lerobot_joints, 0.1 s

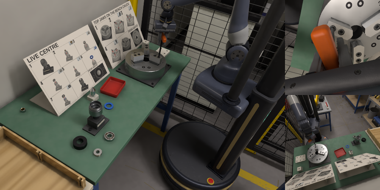R joints -29 23 96 0 62 -116, 406 191 221, 0 -1 -100, 57 82 0, 20. Torso joints 529. Base. Camera -291 1123 863, 47 -57 -67, -70 -71 11
{"j1.pos": -29.0, "j2.pos": 22.9, "j3.pos": 95.6, "j4.pos": -0.4, "j5.pos": 61.6, "j6.pos": -115.8, "grip.pos": 18, "t1.pos": 528.6, "forward.pos": 0.0, "left.pos": 0.0, "turn_left.pos": 0.0}

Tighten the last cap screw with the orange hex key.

{"j1.pos": -29.0, "j2.pos": 22.8, "j3.pos": 95.7, "j4.pos": -0.4, "j5.pos": 61.5, "j6.pos": -137.3, "grip.pos": 0, "t1.pos": 528.6, "forward.pos": 0.1, "left.pos": -0.2, "turn_left.pos": 0.0}
